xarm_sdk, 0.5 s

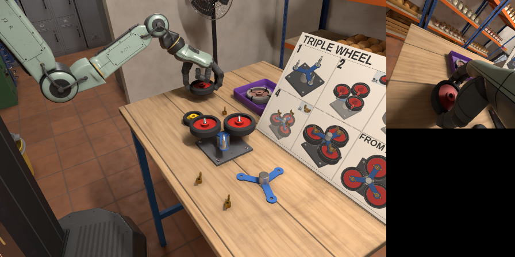R 620 133 894, 2 0 -100, 98 -20 2, 82, tips 19 5 149, 31 106 150, 8 106 150, -13 51 68. Camera 476 -818 1377, 8 82 -57, 98 -16 -9
arm.set_servo_cartesian([620.4, 132.5, 894.1, 178.7, -0.2, 78.4])
arm.set_gripper_position(602)
arm.move_thumb(19.2, 5.2, 148.6)
arm.move_index(30.7, 106.0, 149.9)
arm.move_middle(8.1, 105.7, 149.5)
arm.move_ring(-13.5, 50.6, 68.3)

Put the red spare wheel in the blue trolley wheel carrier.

arm.set_servo_cartesian([619.4, 69.7, 963.2, 179.0, 0.1, 76.6])
arm.set_gripper_position(490)
arm.move_thumb(19.8, 25.5, 147.8)
arm.move_index(29.9, 95.9, 149.9)
arm.move_middle(8.1, 94.5, 148.5)
arm.move_ring(-13.5, 50.7, 68.0)
